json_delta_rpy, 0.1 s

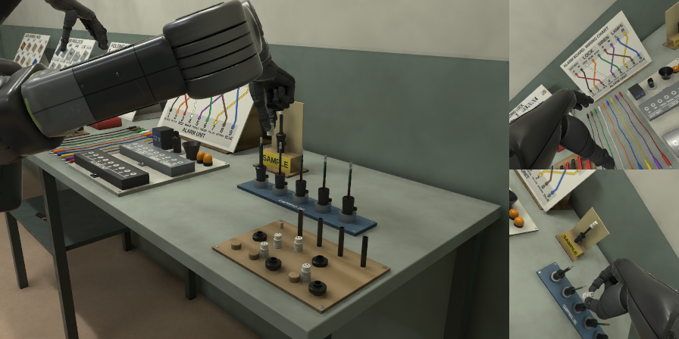R 552 -252 976, 4 -13 -99, 95 32 0, 2, tips 15 34 124, 16 58 126, 7 45 63, -10 43 56, -22 42 51. L 439 361 1104, 0 0 -100, -100 0 0, 96, tips 15 12 123, 21 -106 124, 4 -106 125, -13 -107 122, -28 -104 102. Base. Camera -113 -926 1197, 64 70 -32, 74 -68 0

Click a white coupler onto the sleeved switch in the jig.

{"right": {"position": {"x": 8.4, "y": 16.5, "z": 2.3}, "rotation": {"roll": -0.2, "pitch": 0.2, "yaw": -0.7}, "grip": 0.00}}
